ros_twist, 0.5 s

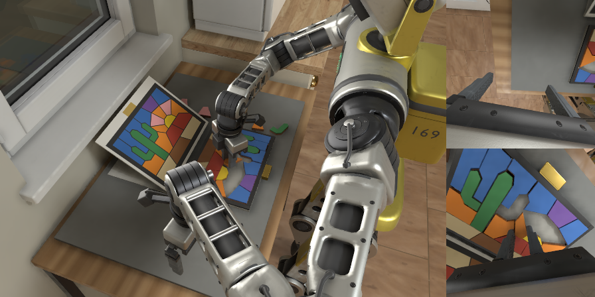R 333 12 51, 0 0 -100, -77 63 0, 25. L 296 341 170, 1 0 -100, -18 -98 0, 110. Base. Camera 132 637 839, 22 -63 -75, -94 -33 0

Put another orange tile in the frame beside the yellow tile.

right_twist: {linear: {x: 0.000, y: 0.000, z: -0.006}, angular: {x: 0.00, y: 0.00, z: 0.00}}
right_gripper: {position: 0.021}
left_twist: {linear: {x: 0.000, y: 0.000, z: 0.000}, angular: {x: 0.00, y: 0.00, z: 0.00}}
left_gripper: {position: 0.110}
cmd_vel: {linear: {x: 0.000, y: 0.000}, angular: {z: 0.000}}
